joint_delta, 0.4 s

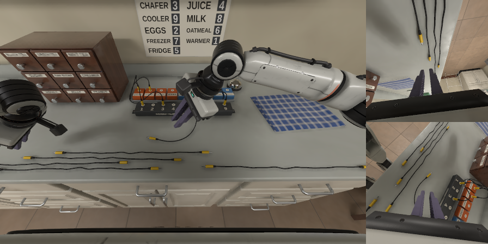R joints 84 29 -80 107 86 -72 139, 446 22 97, 12 44 -89, 86 39 31, 17. L joints 117 74 -129 120 58 -107 -47, 369 534 85, -1 71 -71, -100 -1 0, 17. Torso joints 400. Base. Head 0 50. Camera 147 0 450, 64 0 -77, 0 -100 0

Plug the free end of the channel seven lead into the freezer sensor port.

R442515508496522584597500 B500500500
